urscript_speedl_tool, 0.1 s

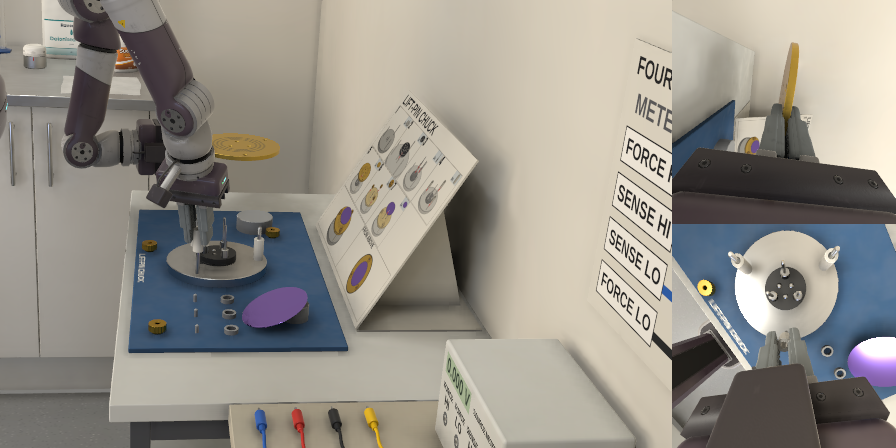R -168 550 1389, 7 95 32, 98 0 -21, 15. L -207 524 1760, 95 1 31, 1 -100 0, 8. Base. Camera 642, 3 35 94, 100 -8 0

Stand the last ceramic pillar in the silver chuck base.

speedl(in_tool([-0.030, 0.005, 0.074, 0.00, 0.00, 0.00]), a=5) # right
rq_move(228) # right
speedl(in_tool([0.000, 0.000, 0.000, 0.00, 0.00, 0.00]), a=5) # left
rq_move(255) # left
set_base([0.000, 0.000, 0.00])
